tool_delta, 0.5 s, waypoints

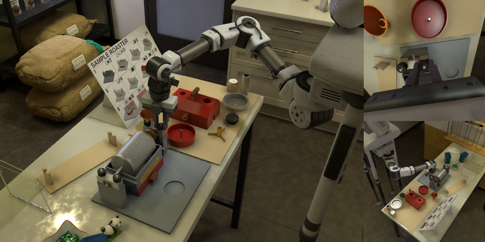R -74 802 996, -1 100 -1, 93 0 -36, 24. Base. Camera 947, 0 62 79, 100 0 0

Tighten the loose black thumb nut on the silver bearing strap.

R500500499500500521515 B500500500
